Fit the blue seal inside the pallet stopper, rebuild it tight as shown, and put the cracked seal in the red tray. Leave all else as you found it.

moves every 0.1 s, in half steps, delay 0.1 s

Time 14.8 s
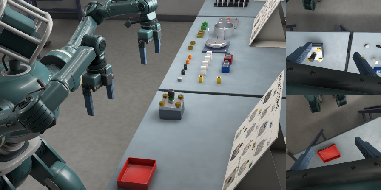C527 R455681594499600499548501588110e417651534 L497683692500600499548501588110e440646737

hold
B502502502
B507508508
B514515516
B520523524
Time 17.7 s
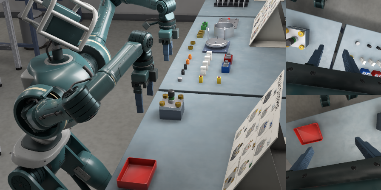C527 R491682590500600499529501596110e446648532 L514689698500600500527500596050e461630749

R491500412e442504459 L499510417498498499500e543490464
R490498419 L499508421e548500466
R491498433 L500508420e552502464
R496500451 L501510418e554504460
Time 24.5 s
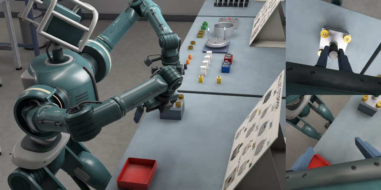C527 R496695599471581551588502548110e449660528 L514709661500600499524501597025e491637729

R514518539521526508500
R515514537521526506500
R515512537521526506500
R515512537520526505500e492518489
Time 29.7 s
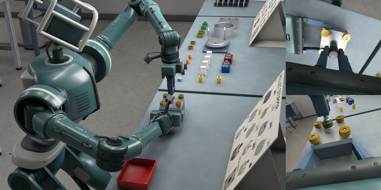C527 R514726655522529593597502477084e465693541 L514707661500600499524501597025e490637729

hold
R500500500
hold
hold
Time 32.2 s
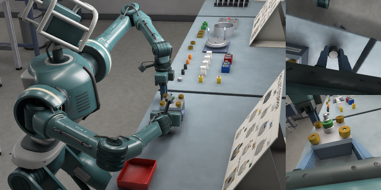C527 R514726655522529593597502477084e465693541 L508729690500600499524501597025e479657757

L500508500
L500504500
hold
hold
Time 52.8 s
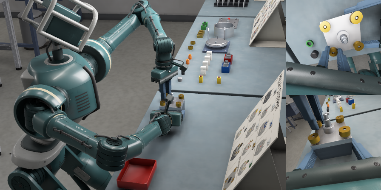C527 R514726655522529593597502477084e465693541 L510717668500600501440501420020e491649741

L500500500500408500500
L500500500500400500500
L500500500500398500500e493486496
L500500500500396500500
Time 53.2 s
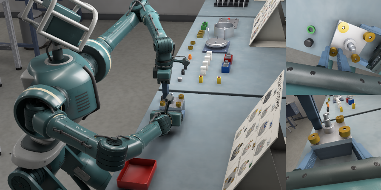C527 R514726655522529593597502477084e465693541 L510717669499600501505501400020e489646740

L501500498500396500500
L501500498500398500500
L501500498500398500500
L501500498500396500500e493482492
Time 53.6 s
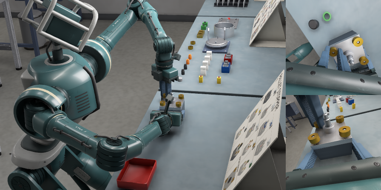C527 R514726655522529593597502477084e465693541 L510717670499600500574501433020e487641738

L501500498500398500500
L501500498500398500500
L501500498500398500500e498492495
L501500498500398500500e502498496
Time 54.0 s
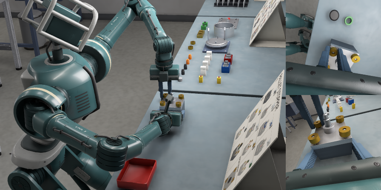C527 R514726655522529593597502477084e465693541 L510716670499600500600501506020e486638737

L501500498500398500500e503504499
L501500498500398500500
L501500498500398500500e501498498
L501500498500398500500e503502499
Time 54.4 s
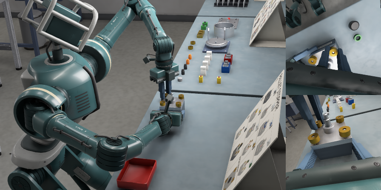C527 R514726655522529593597502477084e465693541 L509716670499600499567501574020e485637737

L503500499500396500500e502504501
L503500499500396500500e500502500
L503500499500398500500e502502501
L503500499500398500500e501500498
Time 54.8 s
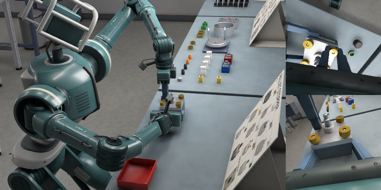C527 R514726655522529593597502476084e465693541 L508716670500600499494501600020e486637737

L503500499500398500500e502502501
L503500499500396500500e500500500
L502500501500396500500e502502501
L502498501500398500500e500500500
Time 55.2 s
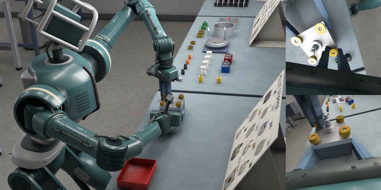C527 R514726655522529593597502476084e465693541 L508716669501600499425501567020e486637737

L502498501500402500500
L500496500500420500500
L500494500502442501500e493486492
L500494500502468501500
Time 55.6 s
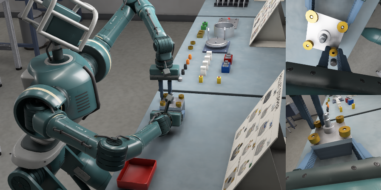C527 R514726655522529593597502476084e465693541 L509716669501600500400501506020e484635735

hold
hold
L500498500501500498514
L499500502501500498508
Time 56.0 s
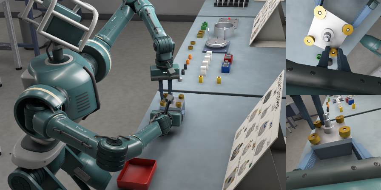C527 R514726655522529593597502477084e465693541 L509716669501600500400501497020e484634735

L497500501
L500502500500504500500
L500500500500522500500
L500500500500544500500
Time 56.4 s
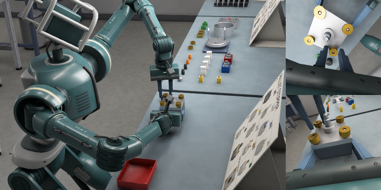C527 R514726655522529593597502477084e465693541 L509716669501600500400501501028e484635735

L500500500500570500500
L500502500502590501500
L500500500500598500500e515528514
L500500500500600500500
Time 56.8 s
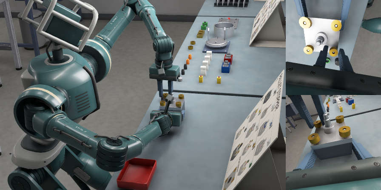C527 R514726655522529593597502477084e465693541 L508716669501600500417501555028e487639738

L499502502500600500500
L498500499500600500500
L500500500500602500500e509524509
L500500500500600500500
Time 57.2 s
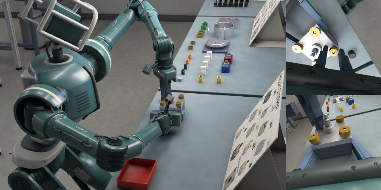C527 R514726655522529593597502477084e465693541 L508716670501600499479501598028e489644740

L500500500502600501500
L500500500500600500500e509520505
L500500500500600500500
L500500500500600500500
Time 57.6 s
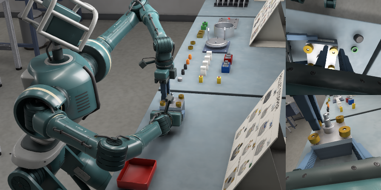C527 R514726655522529593597502477084e465693541 L509716670500600499552501585028e490648741

L500500500500600500500e507518504
L500500500500600500500
L500500500500600500500e501500498
L500500500500602500500
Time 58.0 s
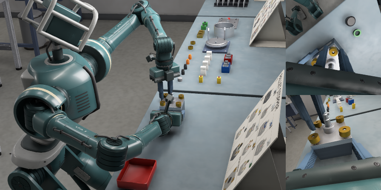C527 R514726655522529593597502477084e465693541 L510716670499600499597501525028e491650742

L500500500501602498500
L500500500501600498500e501500498
L500500500500600500500
L500500500500598500500
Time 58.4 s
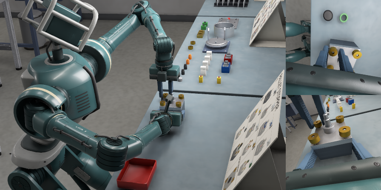C527 R514726655522529593597502477084e465693541 L510716670499600500587501451028e491651742

L500500500500600500500e498494499
L498500499500602500500
L498500499500602500500
L500500500500600500500
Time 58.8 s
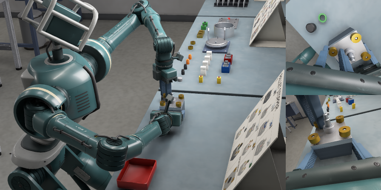C527 R514726655522529593597502477084e465693541 L510716669500600501528501404028e491651742

L502500501500600500500e496492498
L502500501500600500500
L500500500500600500500
L500500500500598500500
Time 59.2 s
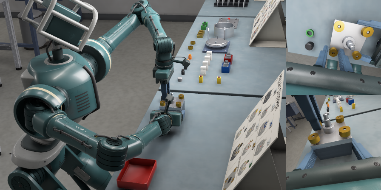C527 R514726655522529593597502477084e465693541 L510716668500600501454501411028e491651742

L500500500500578500500
L500500500500556500500
L500500500500530500500
L500500500500510500472
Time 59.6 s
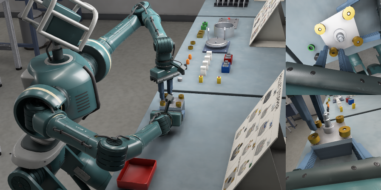C527 R514726655522529593597502477084e465693541 L509716668501600501415501447028e492652742

hold
hold
L499500502500498500500
hold
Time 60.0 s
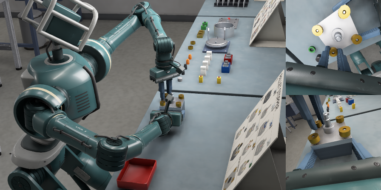C527 R514726655522529593597502477084e465693541 L509716668501600501414501449020e492652742

hold
L500500500500478500500
L500498500500454500500e498498499
L500500500500428500500
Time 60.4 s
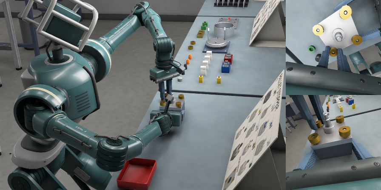C527 R514726655522529593597502477084e465693541 L509716668501600501421501439020e492652742

L500500500500410500500
L498500499500402500500e496486496
L499500497500400500500
L499498497500400500500
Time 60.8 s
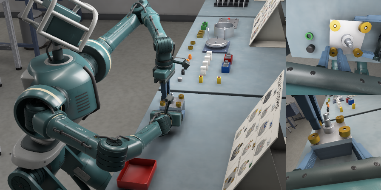C527 R514726655522529593597502477084e464693541 L510716669500600501478501403020e490649741

L499498497500400500500
L499498497500400500500e496486496
L499498497500402500500
L499498497500400500500
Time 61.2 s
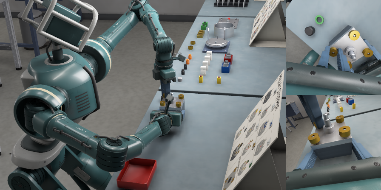C527 R514726655521529593597502477084e464693541 L510716669499600501551501414020e489645740

L499498497500398500500
L499498497500400500500
L499498497500402500500e492484494
L501498498498400499500
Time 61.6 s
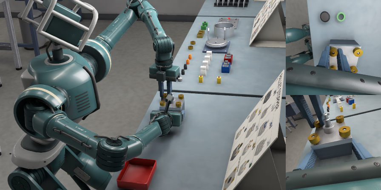C527 R514726655521529593597502477084e464693541 L510716670499600500596501474020e487640738

L501498498498398499500
L501498498500400500500
L501498498500400500500e497494496
L501498498500400500500e502502501
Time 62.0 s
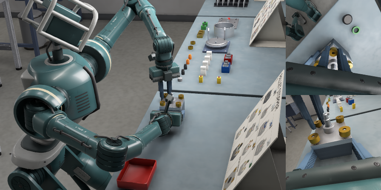C527 R514726655522529593597502477084e465693541 L509716670499600500587501549020e485637736

L501498498500400500500e503504504
L501498498500400500500e500500500
L501498498500400500500e501502503
L501498498500400500500e500500500
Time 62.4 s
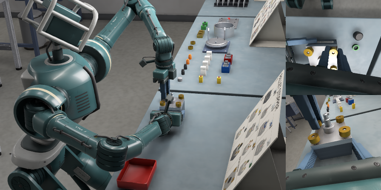C527 R514726655522529593597502477084e465693541 L509716670500600499529501596020e485637737

L503498499500400500500e501502503
L501498498501400498500e500498500
L501498498501400498500e502500501
L501498498500400500500
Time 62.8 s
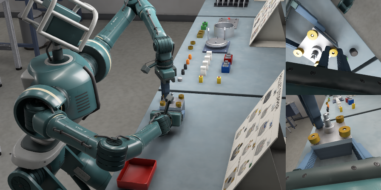C527 R514726655522529593597502477084e465693541 L508716670501600499455501589020e486637737

L502498501500400500500e500498500
L502496501500400500500e499500502
L502496501500404500500
L500494500500420500500
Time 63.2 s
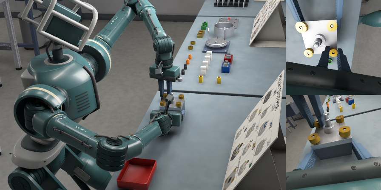C527 R514726655522529593597502476084e465693541 L508716669501600500406501533020e485636736

L500492500500444500500
L500492500500470500500
L500492500501490498500
hold
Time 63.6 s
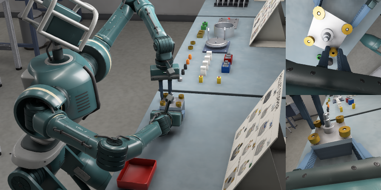C527 R514726655522529593597502477084e464693541 L509716669500600500400500498020e483633734

hold
L500496500498500499515
L502498501498500499508
hold
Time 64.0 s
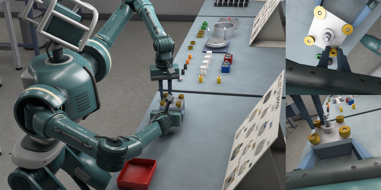C527 R514726655522529593597502477084e465693541 L509716669501600500400501498026e483633734

L500502500500504500500
L498504499500522500500
L497502501502544501500e509518509
L497500501502570501500
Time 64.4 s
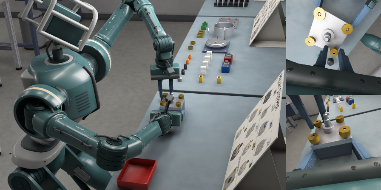C527 R514726655522529593597502477084e465693541 L509716669501600500400501509028e484635735

L500500500500590500500
L500502500500598500500
L500502500500600500500
L500500500500600500500e512526511
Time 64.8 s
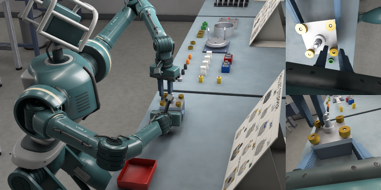C527 R514726655522529593597502477084e465693541 L508716669501600500429501570028e486640738

L498500499500600500500
L500500500500600500500
L500500500500600500500
L500500500500600500500e510522507
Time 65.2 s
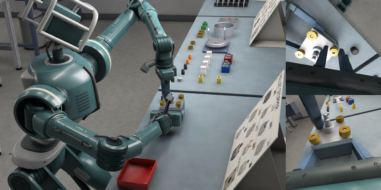C527 R514726655522529593597502477084e465693541 L509716670500600499498501600028e489644740

L500500500500600500500
L500500500500600500500
L500500500500600500500e507518504
L500500500500600500500
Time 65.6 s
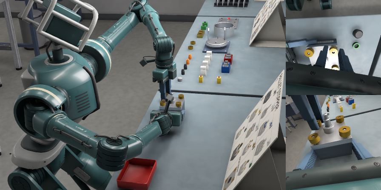C527 R514726655522529593597502477084e465693541 L509716670500600499568501573028e490649741

L500500500500598500500
L498500499500600500500
L500500500500600500500e501498498
L500498500501600498500
